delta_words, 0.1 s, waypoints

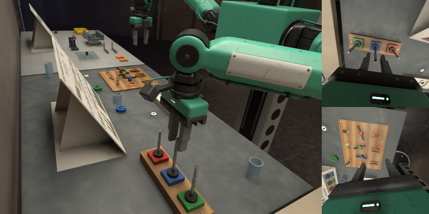R -86 267 1179, 0 100 0, 71 0 70, 60. L 61 313 419, -1 100 0, -48 0 88, 31. Base. Camera 453, 3 48 88, 100 -7 0

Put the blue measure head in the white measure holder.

R right 0 L down 42 near 1 tipaway 0 B501500500
